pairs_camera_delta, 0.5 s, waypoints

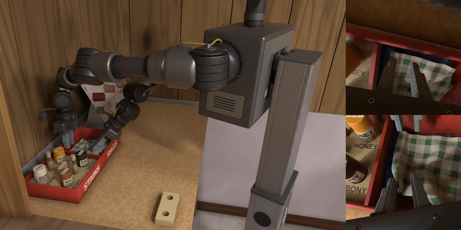R -319 128 1166, -67 71 22, -15 -42 89, 24. L -436 120 1176, -3 91 42, 17 -41 90, 24. Base. Camera 683, 3 -91 -42

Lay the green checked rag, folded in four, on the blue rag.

R: position x=+32 y=-67 z=-17 grip=+9 | L: position x=+4 y=-53 z=-23 rotation rx=+0.2 ry=+0.0 rz=-0.1 grip=+3
